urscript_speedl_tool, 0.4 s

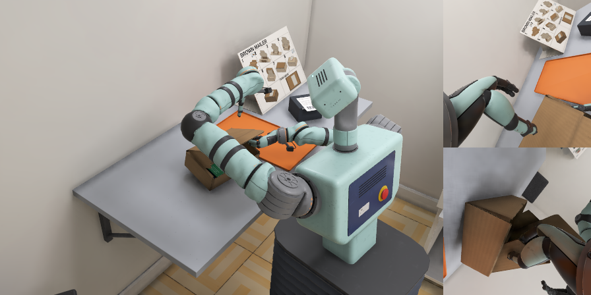R 106 986 1422, -78 18 60, -61 -4 -79, 0, tips 14 33 103, 18 42 103, 3 44 103. L 51 841 1411, -9 99 8, 39 11 -91, 69, tips 12 1 104, 18 -81 105, 4 -81 105. Base. Camera 1098, 0 59 81, 100 0 0

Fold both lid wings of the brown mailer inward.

speedl(in_tool([0.013, -0.005, 0.073, -0.07, 0.47, 0.08]), a=5) # right
rq_move(255) # right
set_thumb([-0.001, -0.002, 0.000]) # right
set_index([0.000, 0.000, 0.000]) # right
set_middle([0.000, 0.000, 0.000]) # right
speedl(in_tool([-0.054, -0.132, -0.040, 0.08, -0.04, -0.10]), a=5) # left
rq_move(33) # left
set_thumb([0.000, 0.000, 0.000]) # left
set_index([0.000, 0.000, 0.000]) # left
set_middle([0.000, 0.000, 0.000]) # left
set_base([0.000, 0.000, 0.000])
